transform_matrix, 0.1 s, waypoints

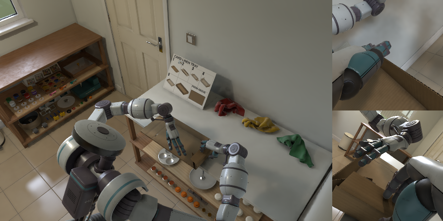R 703 -203 872, -1 38 -93, -5 92 38, 41, tips 21 28 153, 30 88 155, 6 91 155. L 624 14 840, -4 -12 -99, 30 95 -13, 35, tips 73 -128 92, 38 -178 119, 6 -189 126. Base. Camera -144 -809 2293, 47 53 -71, 71 -70 -6
right matrix: -0.999 -0.048 -0.011 0.703 -0.049 0.925 0.378 -0.203 -0.008 0.378 -0.926 0.872; gripper: 0.041; thumb: 0.021 0.028 0.153; index: 0.030 0.088 0.155; middle: 0.006 0.091 0.155
left matrix: -0.954 0.296 -0.044 0.624 0.299 0.946 -0.121 0.014 0.006 -0.128 -0.992 0.840; gripper: 0.035; thumb: 0.073 -0.128 0.092; index: 0.038 -0.178 0.119; middle: 0.006 -0.189 0.126
base: 0.000 0.000 0.000

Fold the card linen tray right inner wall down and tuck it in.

right matrix: -0.999 -0.045 -0.019 0.703 -0.049 0.930 0.364 -0.203 0.002 0.364 -0.931 0.870; thumb: 0.021 0.029 0.153; index: 0.029 0.088 0.155; middle: 0.006 0.088 0.155
left matrix: -0.986 0.163 -0.029 0.569 0.166 0.977 -0.134 -0.009 0.006 -0.137 -0.991 0.841; gripper: 0.034; thumb: 0.073 -0.129 0.092; index: 0.038 -0.177 0.120; middle: 0.007 -0.189 0.126
